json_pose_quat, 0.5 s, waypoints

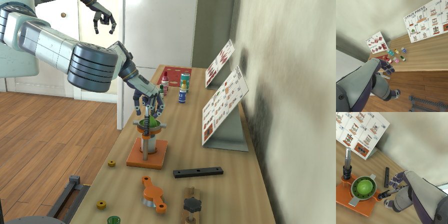R 447 -296 208, 2 0 -100, 85 -53 2, 44, tips 15 17 125, 24 76 126, 6 76 125, -10 42 59, -22 41 53. L 471 328 383, 0 0 -100, -100 0 0, 52, tips 15 -13 124, 24 -80 125, 7 -80 125, -10 -40 66, -21 -39 60. Base. Camera 35 -1243 636, 43 82 -38, 90 -44 7
{"right": {"position": [0.447, -0.296, 0.208], "rotation": [0.005, 0.876, 0.483, 0.006], "gripper": 0.044, "thumb": [0.015, 0.017, 0.125], "index": [0.024, 0.076, 0.126], "middle": [0.006, 0.076, 0.125], "ring": [-0.010, 0.042, 0.059], "little": [-0.022, 0.041, 0.053]}, "left": {"position": [0.471, 0.328, 0.383], "rotation": [0.003, -0.707, 0.708, 0.000], "gripper": 0.052, "thumb": [0.015, -0.013, 0.124], "index": [0.024, -0.080, 0.125], "middle": [0.007, -0.080, 0.125], "ring": [-0.010, -0.040, 0.066], "little": [-0.021, -0.039, 0.060]}, "base": [0.000, 0.000, 0.000]}

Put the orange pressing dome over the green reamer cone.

{"right": {"position": [0.438, -0.314, 0.278], "rotation": [0.002, 0.876, 0.483, 0.007], "gripper": 0.085, "thumb": [0.015, -0.003, 0.124], "index": [0.024, 0.097, 0.125], "middle": [0.006, 0.097, 0.125], "ring": [-0.010, 0.041, 0.065], "little": [-0.022, 0.040, 0.057]}, "left": {"position": [0.470, 0.328, 0.382], "rotation": [0.000, -0.706, 0.708, 0.002], "gripper": 0.053}}
